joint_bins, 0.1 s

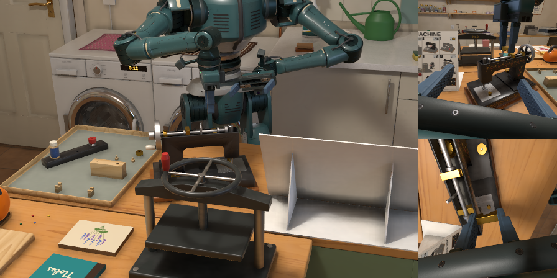R joints 77 42 -67 89 -100 104 -36, 511 -236 237, 0 0 -100, -98 18 0, 33. L joints 65 27 -106 124 -34 -63 -95, 414 -72 229, 76 -64 -6, -64 -74 -21, 110. Torso joints 506. Base. Camera 2088 -742 888, -87 27 -42, 31 95 -3

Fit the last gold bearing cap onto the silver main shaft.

130 121 126 113 124 126 121 1 128 128 128 128 128 128 128 254 128 128 128 128
